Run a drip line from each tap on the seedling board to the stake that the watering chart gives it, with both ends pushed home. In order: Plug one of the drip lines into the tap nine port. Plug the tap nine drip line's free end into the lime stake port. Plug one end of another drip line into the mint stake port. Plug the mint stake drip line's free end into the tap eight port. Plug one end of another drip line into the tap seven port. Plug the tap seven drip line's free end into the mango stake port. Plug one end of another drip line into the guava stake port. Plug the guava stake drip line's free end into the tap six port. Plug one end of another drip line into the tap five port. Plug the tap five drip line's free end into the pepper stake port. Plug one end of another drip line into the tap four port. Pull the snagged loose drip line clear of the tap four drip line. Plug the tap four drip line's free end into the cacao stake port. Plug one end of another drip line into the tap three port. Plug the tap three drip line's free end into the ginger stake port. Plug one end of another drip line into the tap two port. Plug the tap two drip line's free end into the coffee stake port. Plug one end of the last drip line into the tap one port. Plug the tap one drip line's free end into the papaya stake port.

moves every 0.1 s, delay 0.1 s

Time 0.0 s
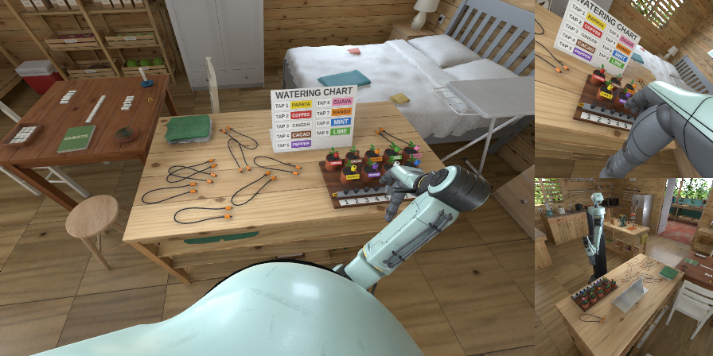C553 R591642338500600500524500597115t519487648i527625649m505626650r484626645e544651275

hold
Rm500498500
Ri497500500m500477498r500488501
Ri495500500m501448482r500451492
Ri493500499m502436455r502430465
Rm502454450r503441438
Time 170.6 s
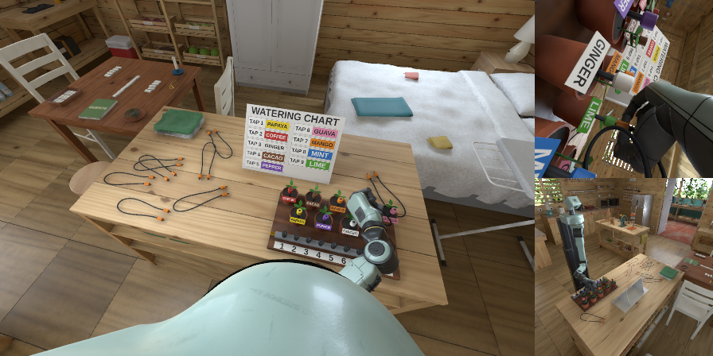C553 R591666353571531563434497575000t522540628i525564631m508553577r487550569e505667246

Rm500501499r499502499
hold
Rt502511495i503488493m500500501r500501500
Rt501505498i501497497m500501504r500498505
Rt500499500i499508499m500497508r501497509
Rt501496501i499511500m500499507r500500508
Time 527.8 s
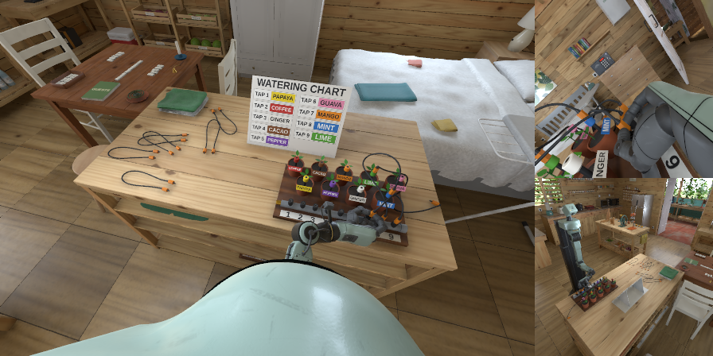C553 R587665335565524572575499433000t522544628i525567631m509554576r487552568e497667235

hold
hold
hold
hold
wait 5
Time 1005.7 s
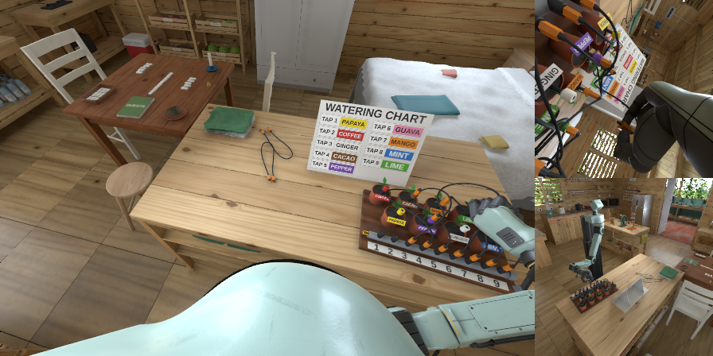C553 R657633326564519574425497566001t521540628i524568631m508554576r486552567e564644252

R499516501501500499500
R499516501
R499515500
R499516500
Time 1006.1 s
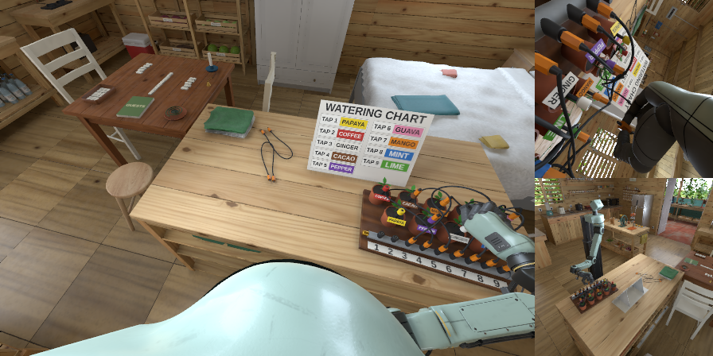C553 R657640326564517574425497566001t521540628i524568631m508554576r486552567e562646251

R499517500500500499500
R499515500
R500511500
R500508500
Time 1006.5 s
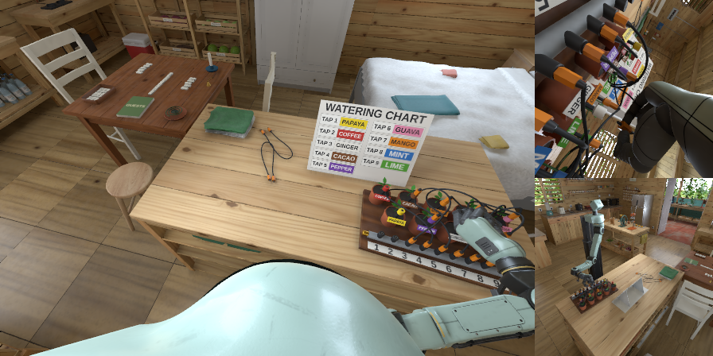C553 R657647326565517574425498566001t521540628i524568631m508554576r486552567e561647251

R499506500
hold
hold
R500500501
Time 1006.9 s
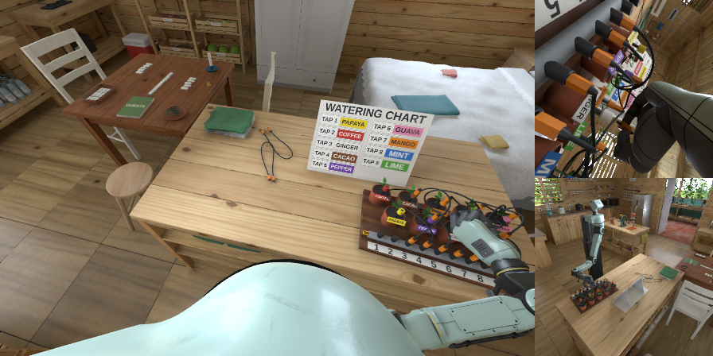C553 R657650326565517574425498566001t521540628i524568631m508554576r486552567e560647251

hold
R500500500
hold
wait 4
R499500499501500500500
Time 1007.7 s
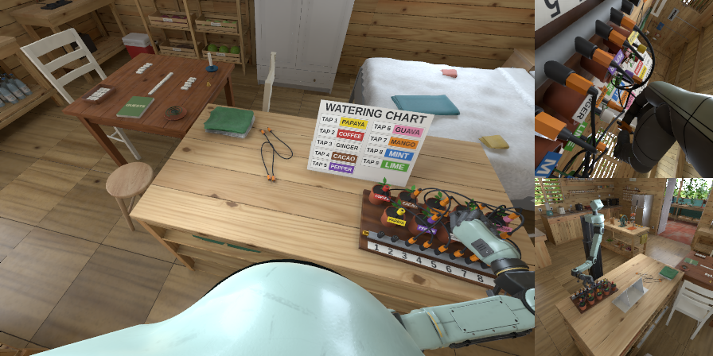C553 R657650326565517574425498566001t521540628i524568631m508554576r486552567e560647251

R499500499502500499500
R499501499503501499500
R499502499503501499500
R499502499503500498500
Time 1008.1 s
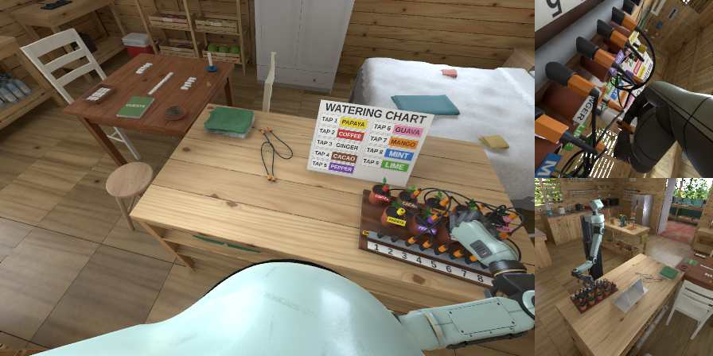C553 R656650326565514574425497566001t521540628i524568631m508554576r486552567e559648251

R500502499
R500503499502501499500
R499502499502501499500
hold
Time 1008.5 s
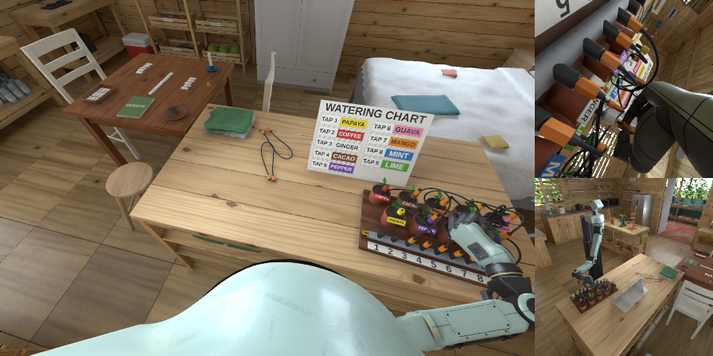C553 R656651325566510574425496567001t521540628i524568631m508554576r486552567e558649250

R500500500501500500500
R500501500
Rt501504499i501494496
hold
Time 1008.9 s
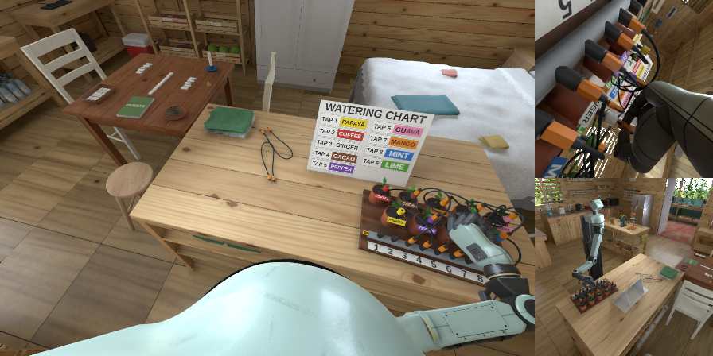C553 R656651325566509575426495567001t521540628i524568631m508554576r486552567e558649250

hold
R500500500
hold
R500501500
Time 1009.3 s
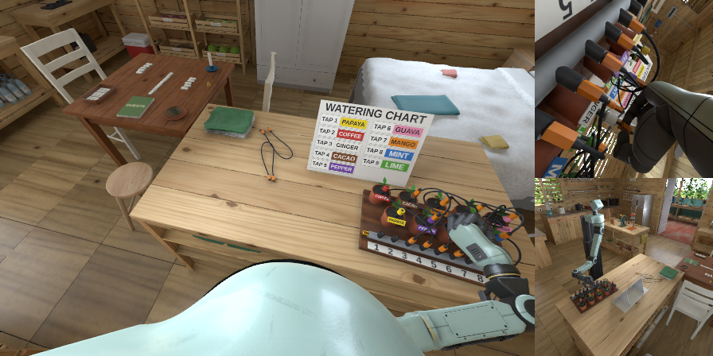C553 R656651325566509575425495567002t521540629i525567630m508554576r486552567e558649250

R500501500
R500501500
hold
R500501500
hold
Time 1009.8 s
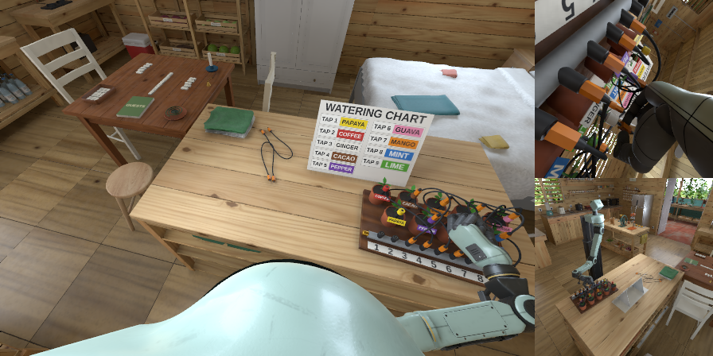C553 R656652325566509575425495567002t521540629i525567630m508554576r486552567e558649250

R500501500
R500502500
hold
R500502499t501505498i501496499
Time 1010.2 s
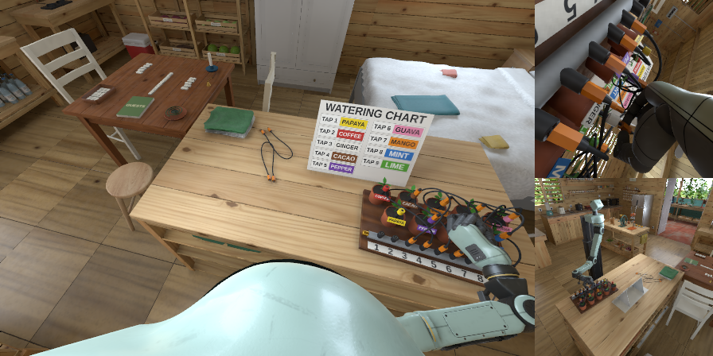C553 R656652325566509575425495567001t522540629i525566629m508554576r486552567e558649250

hold
R499502500
R500500500t502506498i501495497
hold
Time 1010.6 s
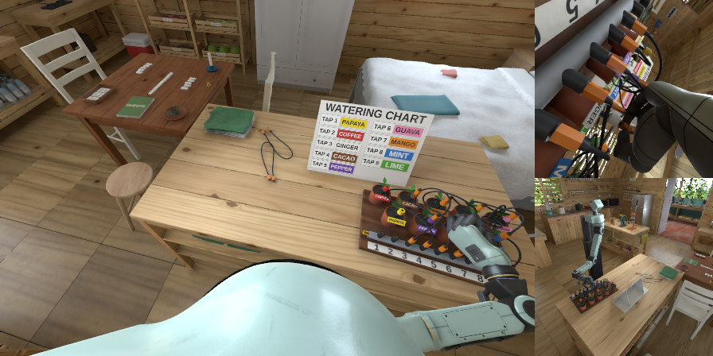C553 R656653325566509575426495567000t521541629i525566630m508554576r486552567e558649250

Rt502507497i501494497
hold
hold
hold
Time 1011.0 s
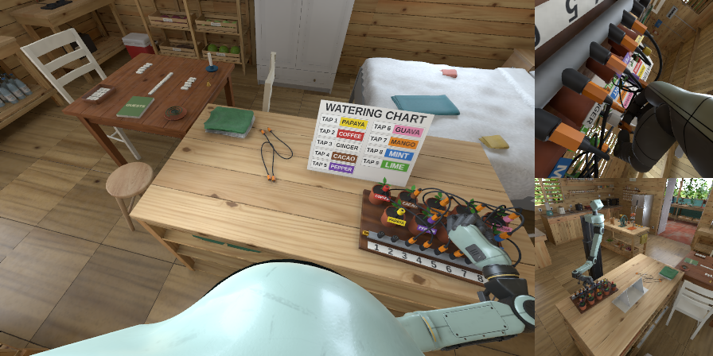C553 R656653325566509575426495567000t522541629i525566630m508554576r486552567e558649250

Rt502507497i501493497
R499501500t502508497
hold
R499502499500500501500
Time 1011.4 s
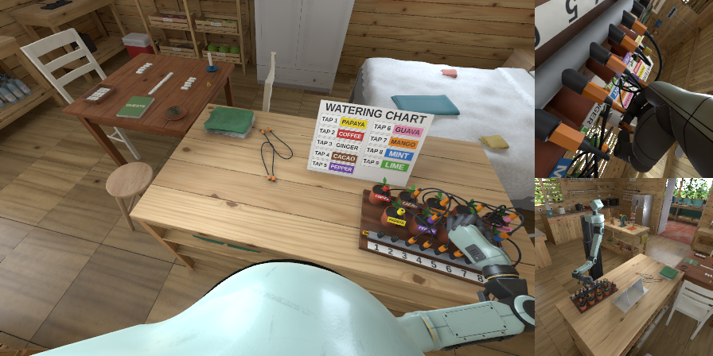C553 R656653325566509575426495567000t522541629i525566630m508554576r486552567e558649250

hold
R499502499500500501500t502507497
R499502498501500502500
R499502497501500502500
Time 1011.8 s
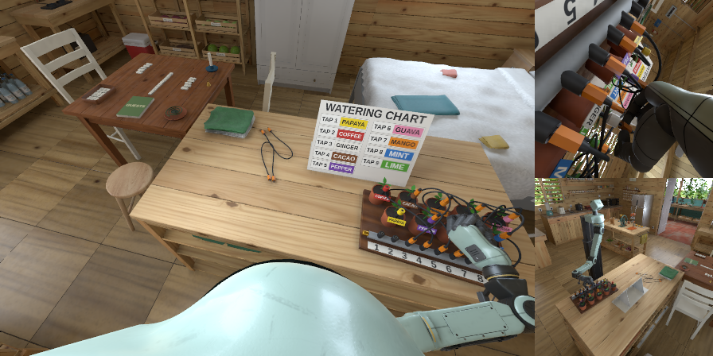C553 R656653325566510575426494567000t521541629i525566631m508554576r486552567e558649250

R498502498500500502500
R498502498500500502500
R498502498
R499502498501500502500t503507497
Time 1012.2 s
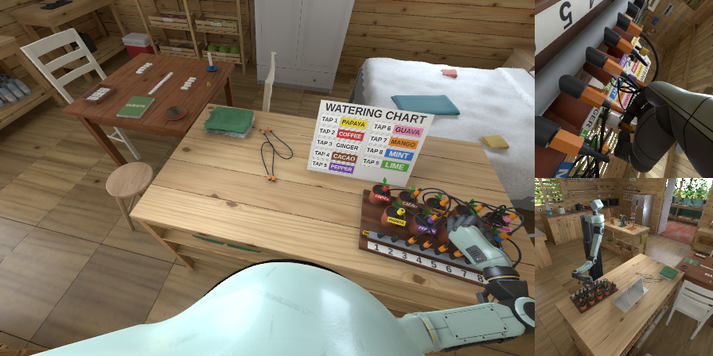C553 R656653324566511575426492567000t521542629i525566631m508554576r486552567e558649250

R499501498i501494496
R499502498500500501500
R499502499500500501500
R499502499
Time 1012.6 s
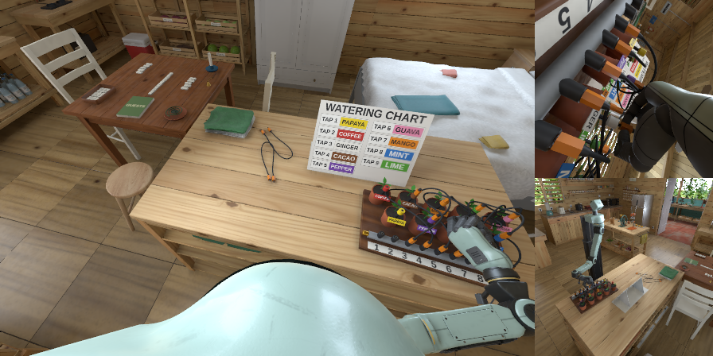C553 R656653323565512575426490566000t521542629i525566630m508554576r486552567e558649250

hold
hold
hold
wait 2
Rt503509496i501492496
